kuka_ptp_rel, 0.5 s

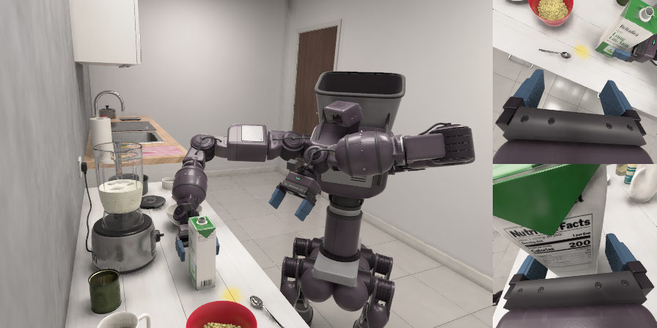R joints 74 85 -76 91 -147 -24 49, 760 -359 891, 68 69 -26, 71 -70 0, 94. L joints 129 39 -90 104 63 -60 -104, 677 -121 1042, 58 -33 -75, -50 -87 0, 94. Torso joints 138. Camera 1530 80 1398, -90 -35 -26, -37 93 4

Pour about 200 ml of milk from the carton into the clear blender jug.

R: PTP_REL {A1 0.39, A2 -0.55, A3 -0.43, A4 -0.40, A5 0.48, A6 0.05, A7 -0.56}
R: GRIP(54.9)
L: PTP_REL {A1 -0.06, A2 -0.04, A3 -0.03, A4 -0.10, A5 0.01, A6 0.07, A7 -0.06}
